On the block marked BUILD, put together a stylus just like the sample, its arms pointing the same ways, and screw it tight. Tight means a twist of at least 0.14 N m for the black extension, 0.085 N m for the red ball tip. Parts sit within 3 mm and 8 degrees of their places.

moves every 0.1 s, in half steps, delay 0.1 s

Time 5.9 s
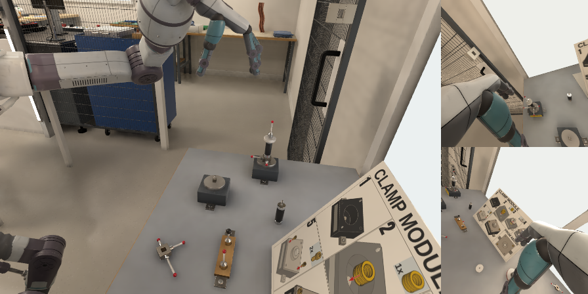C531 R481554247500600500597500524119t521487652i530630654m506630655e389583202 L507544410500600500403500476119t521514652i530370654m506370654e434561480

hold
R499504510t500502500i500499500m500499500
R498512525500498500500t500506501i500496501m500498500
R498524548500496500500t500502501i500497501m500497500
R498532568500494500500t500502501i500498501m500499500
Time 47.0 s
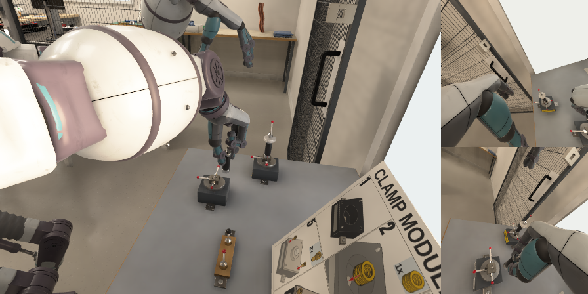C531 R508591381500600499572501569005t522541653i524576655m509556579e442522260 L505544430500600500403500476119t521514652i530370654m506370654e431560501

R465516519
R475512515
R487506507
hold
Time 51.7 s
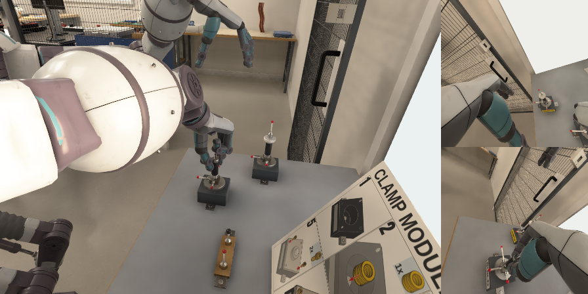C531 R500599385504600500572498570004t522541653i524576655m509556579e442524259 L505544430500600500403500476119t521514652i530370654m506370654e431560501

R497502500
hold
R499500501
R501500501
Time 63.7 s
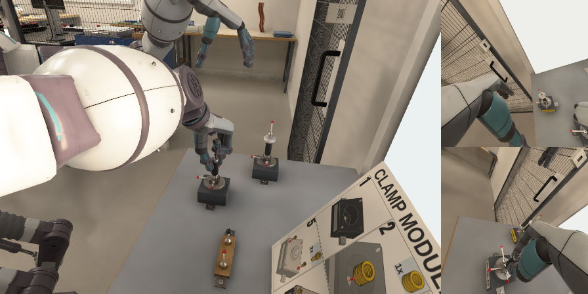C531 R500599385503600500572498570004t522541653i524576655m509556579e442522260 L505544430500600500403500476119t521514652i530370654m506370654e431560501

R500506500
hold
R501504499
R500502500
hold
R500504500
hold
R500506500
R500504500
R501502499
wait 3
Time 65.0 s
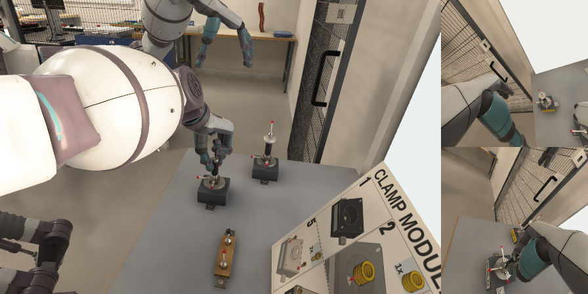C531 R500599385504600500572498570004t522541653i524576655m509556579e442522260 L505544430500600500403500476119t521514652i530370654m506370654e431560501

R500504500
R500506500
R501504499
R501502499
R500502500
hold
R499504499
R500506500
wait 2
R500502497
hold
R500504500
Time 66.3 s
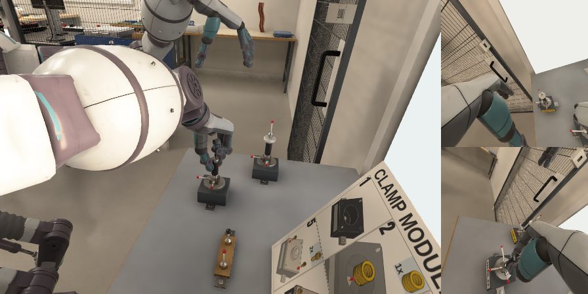C531 R500599385504600500572498570004t522542653i524576655m509556579e442522260 L505544430500600500403500476119t521514652i530370654m506370654e431560501

hold
hold
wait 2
R499504499500492500500
R501504499500476500500
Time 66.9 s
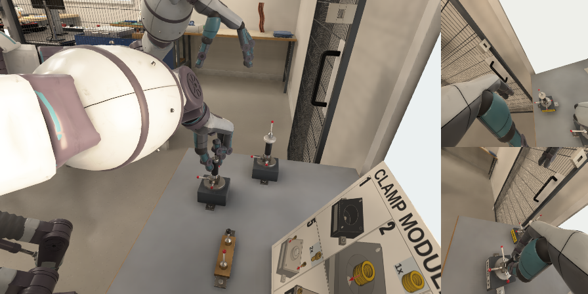C531 R500599385504600500572498570004t522542653i524576655m509556579e442522260 L505544430500600500403500476119t521514652i530370654m506370654e431560501

R501502499499464501500
R501502499500460503500
R500502500501460501500
R501502499501460501500
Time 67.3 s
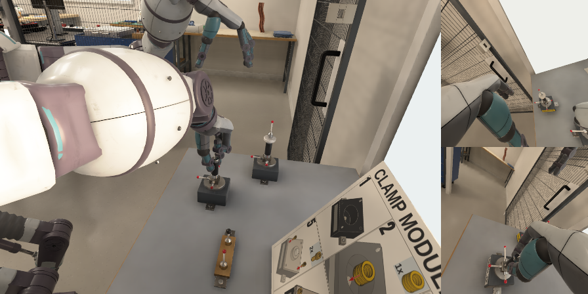C531 R500599385503600500553498584004t523542653i524576655m509556579e442523259 L505544430500600500403500476119t521514652i530370654m506370654e431560501

R500502500500458500500
R501502499500458500500t498508498
R501502499500458500500
R501502499501460501500
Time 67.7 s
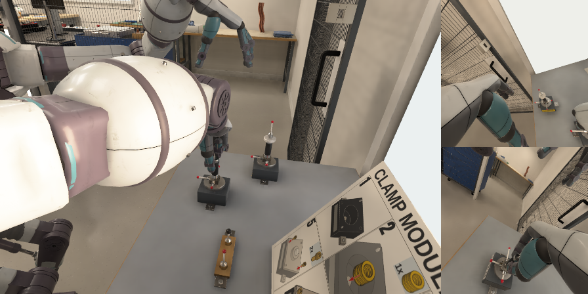C531 R500599385504600501528498596003t525542653i524576655m509556579e443527259 L505544430500600500403500476119t521514652i530370654m506370654e431560501

R503502500500460503500
R503502500500460503500t495507498i502488496
R503504500500458500500
R504502499500458500500
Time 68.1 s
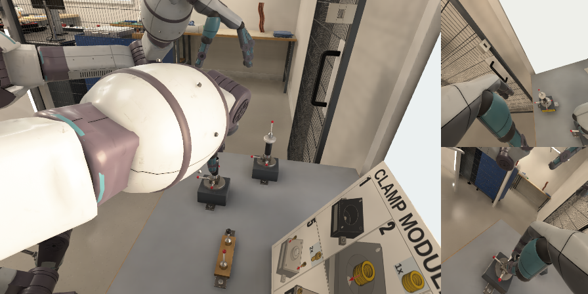C531 R500599385502600502504498600003t526542653i524575655m509556579e446531261 L505544430500600500403500476119t521514652i530370654m506370654e431560501

R506502500500458500500
R506502500500460500500
R506502500500460500500t494508498
R506502500499460501500
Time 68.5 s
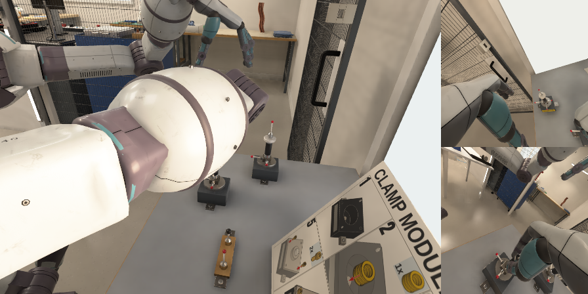C531 R500599385502600503476498597003t526542653i524575654m509556579e450535265 L505544430500600500403500476119t521514652i530370654m506370654e431560501

R507502501499458501500
R509504503500458500500t493507498
R507502501500478500500
R507502501500508500500t491506497
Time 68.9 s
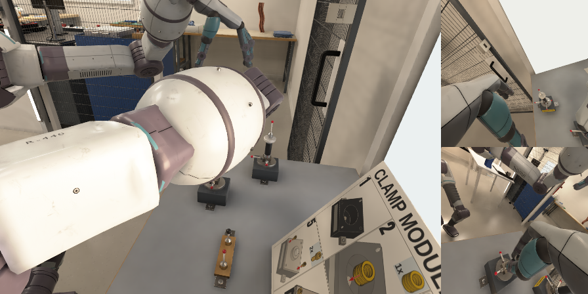C531 R500599385501600504450497587001t527543653i524575654m509556579e454537270 L505544430500600500403500476119t521514652i530370654m506370654e431560501

R506502503500532500500
R507502501500540500500
R507502501500540500500
R507500501500540500500
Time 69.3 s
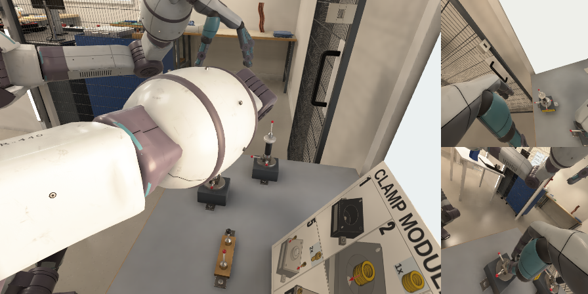C531 R499599385501600503466498594002t525543652i525574654m509556579e452536268 L505544430500600500403500476119t521514652i530370654m506370654e431560501

R508500500501542499500
R508502500501542499500
R508502500500542497500
R508502500500542497500
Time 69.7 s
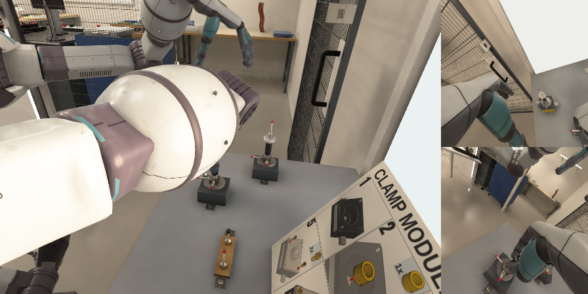C531 R499599385501600502493498600002t522542652i525573654m509556579e448533263 L505544430500600500403500476119t521514652i530370654m506370654e431560501

R510500501501540499500
R510502498501540499500
R510502498501542499500
R508502497500542497500
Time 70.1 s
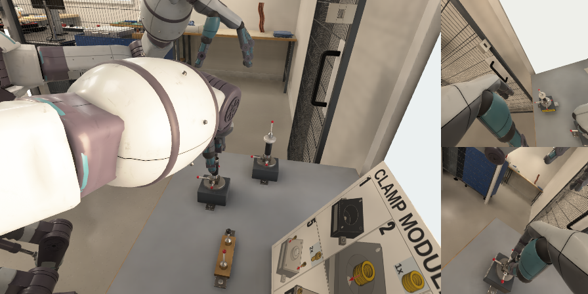C531 R499599385502600502520498598002t521542652i525573653m509556579e444527260 L505544430500600500403500476119t521514652i530370654m506370654e431560501

R508500497499542499500
R508502497499542499500t498509498i501492498
R510502496501542499500
R508502494500540497500
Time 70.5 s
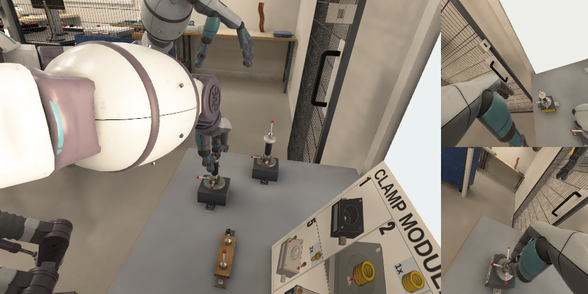C531 R499599386502600500547498588002t521542652i525573654m509556579e442519261 L505544431500600500403500476119t521514652i530370654m506370654e431560501

R508502494499540499500
R507502496499542499500
R507504496499542499500
R507504493499542499500
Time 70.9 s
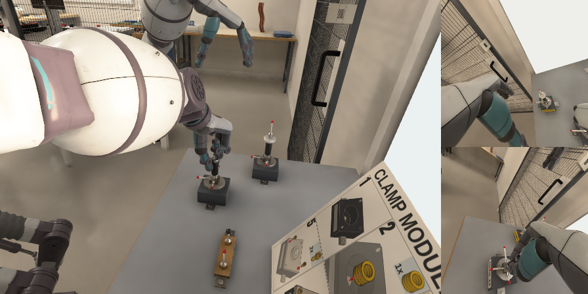C531 R499599386503600500569498572002t521542653i525573654m509556579e441513263 L505544431500600500403500476119t521514652i530370654m506370654e431560501

R507504493499532499500t500508497
hold
hold
R506502491500502500500
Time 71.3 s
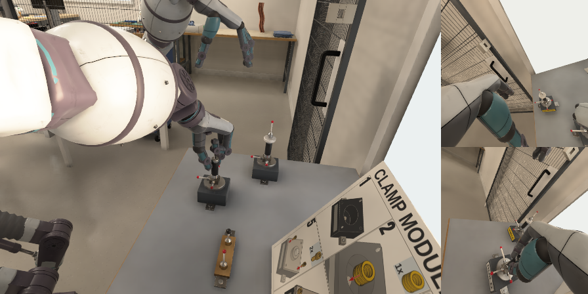C531 R499599386503600499580498559002t521542652i526573654m509556579e442511265 L505544431500600500403500476119t521514652i530370654m506370654e431560501

hold
R501500499500500500500
hold
hold
hold
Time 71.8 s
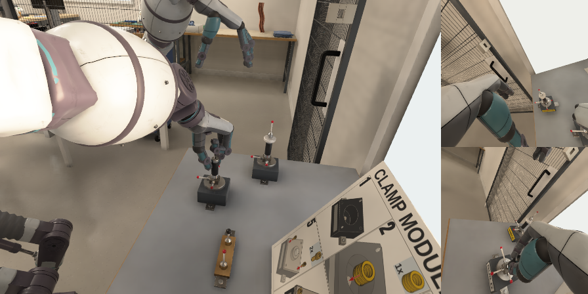C531 R499599386503600500580498559002t521542652i525573654m509556579e442511265 L505544430500600500403500476119t521514652i530370654m506370654e431560501

R500500500500500500500
hold
Rt501509498
hold
R500500500
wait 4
Rt501505499i500495499
Rt500501500i500500501
Rt500499500i500501500
hold
Rt500499500i500501499
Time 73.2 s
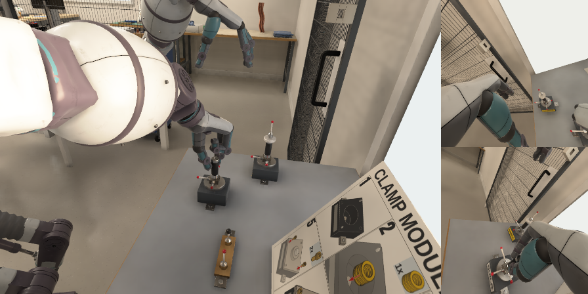C531 R499599386503600500580498559004t520541653i525575655m509556579e442511266 L505544430500600500403500476119t521514652i530370654m506370654e431560501

Rt500499500i500501500
Rt500496500i499504500
hold
Rm500500501
Rt501498500i500502500m500499507
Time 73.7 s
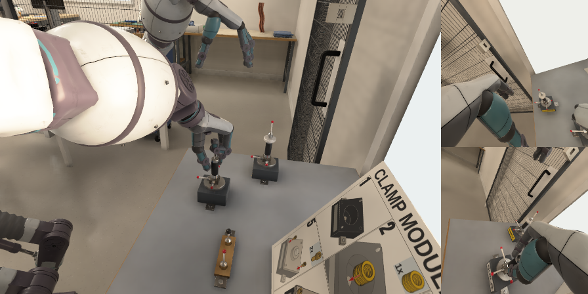C531 R499599386503600500580498559009t520538653i524578654m509556579e442511266 L505544430500600500403500476119t521514652i530370654m506370654e431560501

R503500497t501498500i499502500m500498509
R507502493500502503500m500498509
R508502491500502506500m500500507
Rm500501505
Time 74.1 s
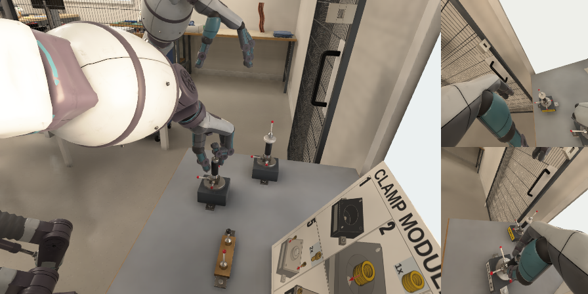C531 R500600385502600500581499559011t521535653i523581654m509553588e442511265 L505544430500600500403500476119t521514652i530370654m506370654e431560501

R503500500500500503500i500501501m500500503
Rm500500502
hold
hold
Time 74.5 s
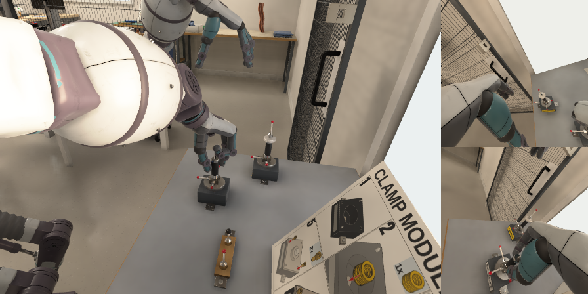C531 R500600385500600500581500559012t521535653i523582655m509554593e442511266 L505544430500600500403500476119t521514652i530370654m506370654e431560501

hold
Rt500502501i500495500
Rt500504501i500493500
Rt500504500i500493499
Rt500506500i501493500
Rt500506500i500498500
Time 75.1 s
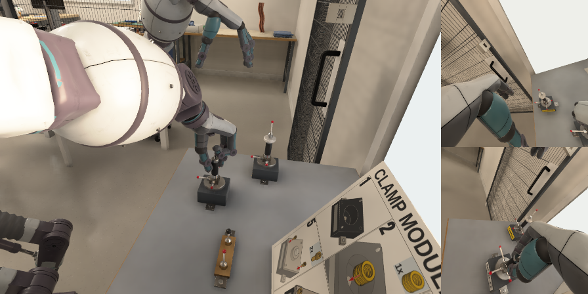C531 R500600385500600500581500559007t521538654i523576655m509554593e442511266 L505544430500600500403500476119t521514652i530370654m506370654e431560501

Rt501503499i501496499
Rt501506498i501493497m500500497
Rt501509497i502489496m500499496
hold
Rt501510497i502489497m500500496
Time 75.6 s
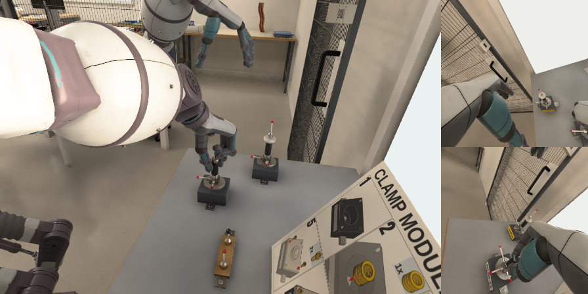C531 R501600385500600500581500559004t521540653i524575655m509554590e442511266 L505544430500600500403500476119t521514652i530370654m506370654e431560501

Rm500500496
Rm500500496
Rm500500496
hold
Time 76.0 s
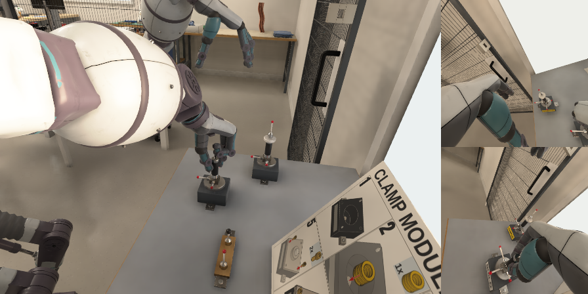C531 R501600385500600500581500559004t521540653i524575655m509554586e442511266 L505544430500600500403500476119t521514652i530370654m506370654e431560501

Rm500500496
hold
Rm500501497
hold
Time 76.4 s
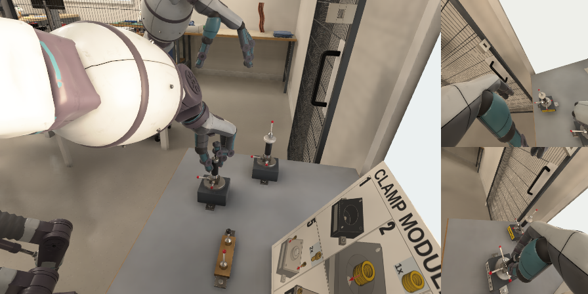C531 R501600385500600500581500559004t521540653i524575655m509554582e442511266 L505544430500600500403500476119t521514652i530370654m506370654e431560501

hold
Rm500501499
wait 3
Rt501505499i501496499m500500502
Rt500496500i501504500m500500503
Rt498496500i502504500m500500504
Rt493498500i507502500
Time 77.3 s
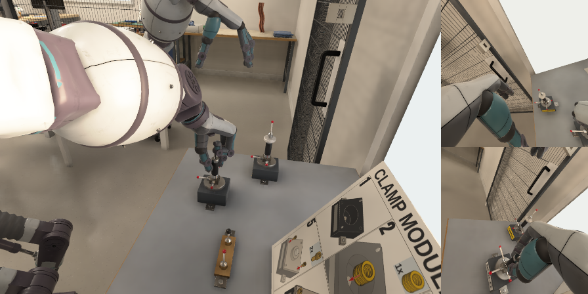C531 R501600385500600500581500559006t522539653i525576655m509556581e442511266 L505544430500600500403500476119t521514652i530370654m506370654e431560501

Rt487503500i511497500m500500503
Rt486507500i512493500
Rt491508500i508492500m500500502
Rt499509500i502492499
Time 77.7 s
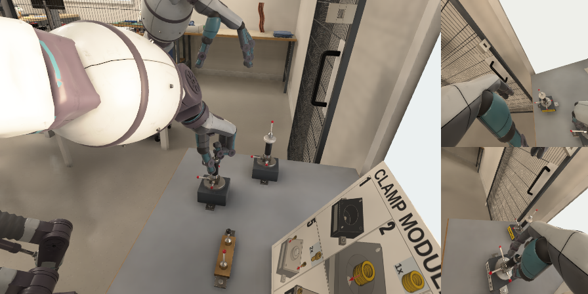C531 R500600385500600500581500559003t507541653i538574655m509556585e442511266 L505544430500600500403500476119t521514652i530370654m506370654e431560501

Rt506510499i496490498m500500501
Rt509510499i494490497m500500501
Rt510506499i496494498
Ri496495498m500500501
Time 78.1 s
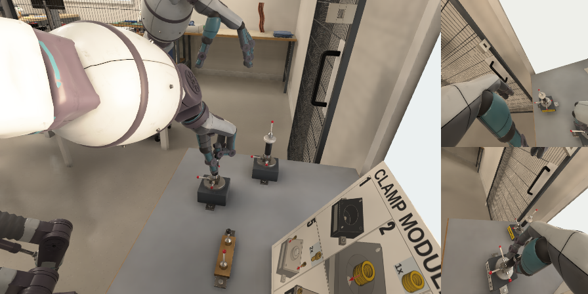C531 R500600385500600500581500559000t508547653i536567655m509555586e442511265 L505544430500600500403500476119t521514652i530370654m506370654e431560501

Rt510505499i495495498
Rt511505498i495495497m500500501
Rt512506498i495495497
Rt512507498i494494497
